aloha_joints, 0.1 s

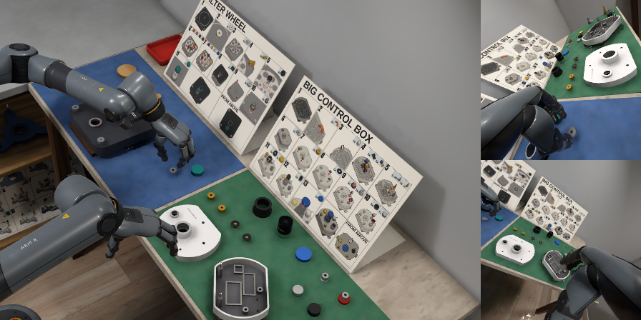R joints 77 120 -63 120 -78 61 -156, 465 -317 1095, 0 0 -100, 100 0 0, 96, tips 17 -13 122, 29 106 123, 6 107 125, -18 107 121. L joints 57 47 -53 100 60 -63 24, 647 64 918, 0 0 -100, -81 59 0, 27, tips 17 -25 124, 25 -69 124, 6 -68 124, -13 -40 67. Torso joints 597. Base. Camera 291 -1117 2180, 30 64 -71, 93 -35 8
[0.999, 0.826, -0.924, 1.738, 1.039, -1.095, 0.417, 0.29, 0.017, -0.025, 0.124, 0.025, -0.069, 0.124, 0.006, -0.068, 0.124, -0.013, -0.040, 0.067, 1.345, 2.097, -1.098, 2.095, -1.364, 1.061, -2.719, 1.00, 0.017, -0.013, 0.122, 0.029, 0.106, 0.123, 0.006, 0.107, 0.125, -0.018, 0.107, 0.121, 0.597, 0.000, 0.000, 0.000]

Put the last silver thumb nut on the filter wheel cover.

[0.981, 0.818, -0.934, 1.729, 1.018, -1.073, 0.415, 0.29, 0.017, -0.025, 0.124, 0.026, -0.068, 0.124, 0.006, -0.068, 0.124, -0.013, -0.040, 0.067, 1.345, 2.097, -1.097, 2.096, -1.364, 1.061, -2.719, 1.00, 0.017, -0.013, 0.122, 0.029, 0.106, 0.124, 0.006, 0.107, 0.125, -0.018, 0.107, 0.121, 0.597, 0.000, 0.000, 0.000]
